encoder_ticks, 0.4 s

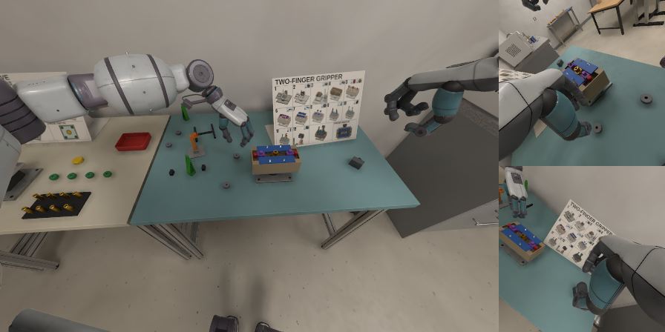R joints 124 77 -84 125 84 -67 25, 614 -298 300, 0 0 -100, 90 43 0, 13, tips 24 34 133, 26 82 135, 9 54 93. L joints 109 52 -91 98 117 -61 -58, 687 158 112, 0 -2 -100, 7 100 -2, 37, tips 22 -30 153, 34 -87 154, 9 -87 154. Torso joints 458. Base. Head 11 51. Camera 202 14 561, 62 12 -77, 18 -98 0
3454,2924,1095,3471,3007,1290,2336,13,24,34,133,26,82,135,9,54,93,3290,2642,1012,3163,3380,1354,1393,37,22,-30,153,34,-87,154,9,-87,154,458,0,0,2048,2169,2625

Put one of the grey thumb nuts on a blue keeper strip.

3454,2924,1095,3471,3007,1290,2337,14,24,34,133,25,82,135,9,54,93,3266,2675,985,3205,3282,1482,1562,38,22,-29,153,34,-87,154,10,-87,154,458,0,0,2048,2169,2625
